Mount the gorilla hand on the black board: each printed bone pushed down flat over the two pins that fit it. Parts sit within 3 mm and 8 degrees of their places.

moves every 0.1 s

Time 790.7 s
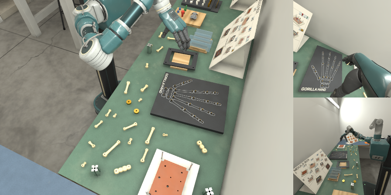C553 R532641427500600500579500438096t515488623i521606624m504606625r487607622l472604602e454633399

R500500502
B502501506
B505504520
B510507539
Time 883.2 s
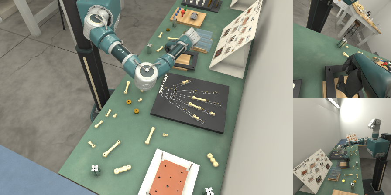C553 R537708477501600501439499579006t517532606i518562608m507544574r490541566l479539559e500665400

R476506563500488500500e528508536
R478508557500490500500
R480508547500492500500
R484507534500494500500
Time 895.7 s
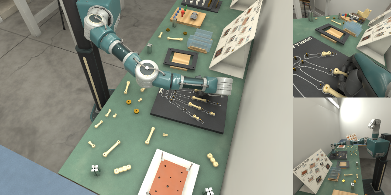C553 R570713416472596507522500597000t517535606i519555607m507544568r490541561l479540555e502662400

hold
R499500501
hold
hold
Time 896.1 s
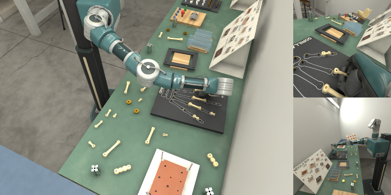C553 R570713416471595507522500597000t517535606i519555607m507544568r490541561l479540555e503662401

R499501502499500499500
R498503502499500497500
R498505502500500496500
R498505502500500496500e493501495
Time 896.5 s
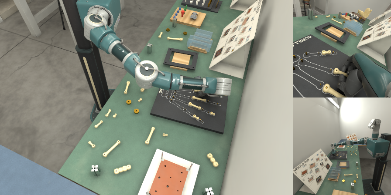C553 R570715416474596506522500597000t517535606i519555607m507544568r490541561l479540555e501662399

hold
hold
hold
R499501502500500500500t500501500i500499500
R499500502t499500500i500499500
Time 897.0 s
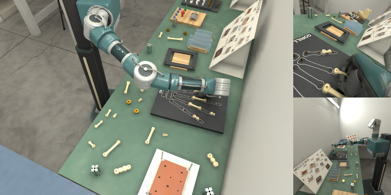C553 R570715416476597506522499597000t517535606i519555607m507544568r490541561l479540555e500662398

Rt500499500i500501500
Rt500498500i500502500
Rt500497500i500503500
Rt500497500i500503500
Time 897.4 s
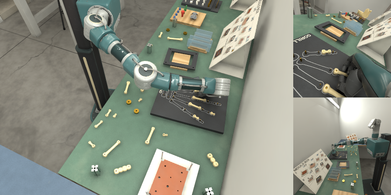C553 R570715416476597506522499597003t517533605i519557607m507544568r490541561l479540555e500662398

Rt500497501
hold
Rt499498501
hold
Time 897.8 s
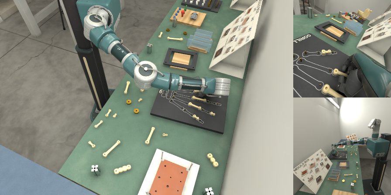C553 R570715416476597506522499597005t517531605i519559607m507544568r490541561l479540555e500662399

R498496501500500499500t499498501
R498491502499500498500
R494485510499496497500t500500501i499502500m500500501r500500501l500500501
R487480525499490496500t501502500m500500503r500500502l500500502
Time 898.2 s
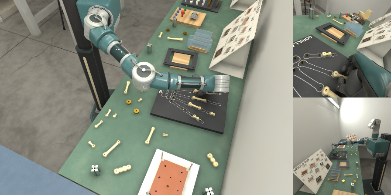C553 R570712417478597505521500598007t516530606i519559607m507544568r490541561l479540555e498661396

R477481541500483496500i499502501m500500504r500499503
R467487554500478497500m499499503r500499503l500500502e490499492
R461493560500476498500i500501500m499500502
R460495562500475498500m500500502r500500502
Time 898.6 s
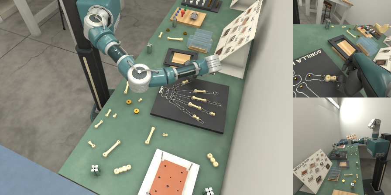C553 R556707439483599498489500599006t517532606i518562608m506543573r491540565l479540558e494661393

R461496562501474497500l500499501
R461497563502474497500e510506510
R461497563502474498500e515503514
R462496563502474498500l500499501
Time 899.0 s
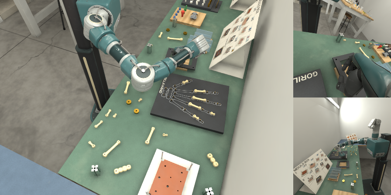C553 R541705464489599494454500589006t517532606i518562608m507543574r491540566l479539559e497662396

R463496563502474498500
R463496563502474498500
R463497562502474498500
R464499561503474498500e528505541
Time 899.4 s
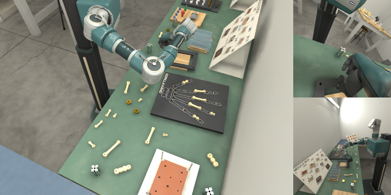C553 R527704489495600493425501566006t517532606i518562608m507543574r491540566l478539560e507665408

R465505558503475498500
R467511553503478498500
R471515545503481499500
R477515536503485499500
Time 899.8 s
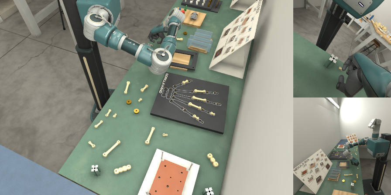C553 R515708509499600496409500541006t517532606i518562608m507543574r491540566l478539560e516669426

R484512526503489499500
R489509517503493498500
R494504509503496499500
R497501504
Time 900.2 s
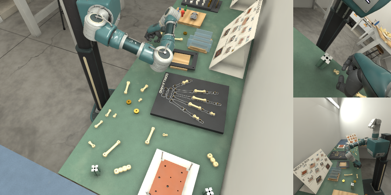C553 R511712515500600500405500532006t517532606i518562608m507543574r491540566l478539560e518672433

hold
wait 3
R500501500
hold
hold
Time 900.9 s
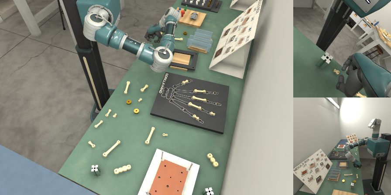C553 R512712515500600500405500533006t517532606i518562608m507543574r491540566l478539560e518672433

hold
R492507499t500497500i499503500
R486514497500501499500t500496500i499504500
R488517498e495507493
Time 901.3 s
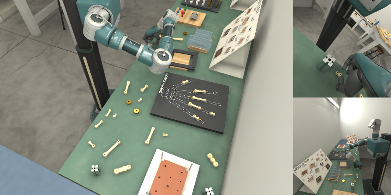C553 R508715514501600500406501533010t517529606i517565608m507543574r491540566l478539560e517674431

R495515500e498504497
R500512501
R500510501
R500507500
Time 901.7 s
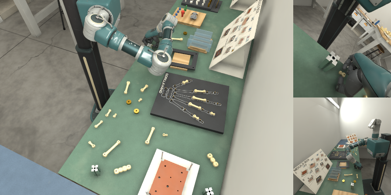C553 R508720514501600500406501533011t517528606i517566607m507543574r491540566l478539560e516676431

R500504500
hold
R500503500
Rt500500501i500500502
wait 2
R501504499t500505500i500496501
hold
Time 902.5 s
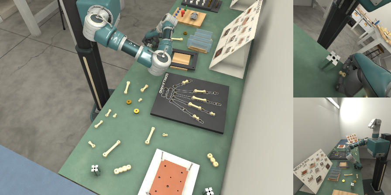C553 R508720514501600501406500533010t517529606i518565607m507543574r491540566l478539560e516676431

R502504499i500496501
R501504499i500496501
hold
Rt500502500i500496501
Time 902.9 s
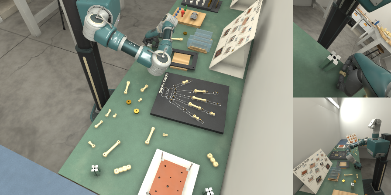C553 R508720514500600501406500533004t517533606i518562607m507543574r491540566l478539560e516676430

Rt500502500i500496501
Rt500503500
Ri500496501
Rt500502500i500496501
